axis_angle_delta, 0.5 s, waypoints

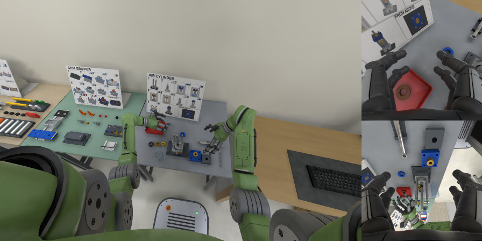R 456 -91 179, 0 41 -91, -100 0 0, 119, tips 18 -68 146, 18 68 147, -18 68 147, -18 -68 147. L 599 188 93, 48 -63 -61, -79 -61 0, 57, tips 18 36 147, 18 -37 146, -18 -34 147, -18 34 147. Base. Camera 105 11 824, 58 8 -81, 14 -99 0

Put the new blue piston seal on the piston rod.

right position: 0.0 0.0 0.0; thumb: 0.0 0.0 0.0; index: 0.0 0.0 0.0; middle: 0.0 0.0 0.1; ring: 0.0 0.1 0.1
left position: -2.4 -10.9 -2.0; rotation: -0.50 -0.27 -0.82 21.0; gripper: 5.2; thumb: 0.0 -0.2 0.0; index: 0.0 0.3 0.0; middle: 0.0 -0.1 0.0; ring: 0.0 0.1 0.0
base: 0.0 0.0 0.0
